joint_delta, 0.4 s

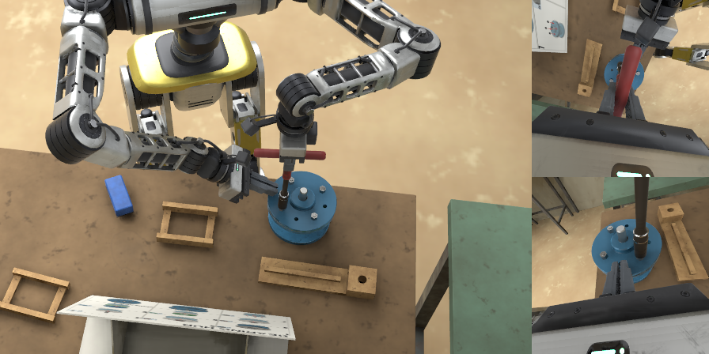R joints 93 18 -135 115 -24 -26 114, 357 79 901, 25 79 -56, 95 -30 0, 3. L joints 93 31 -79 107 96 -101 -31, 401 91 1074, 0 0 -100, -95 30 0, 17. Torso joints 456. Base. Camera 1249 -288 2466, -50 20 -84, 28 96 6

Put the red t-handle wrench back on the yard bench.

R500635543545422585491515 L501500501500501499500483 B500500500
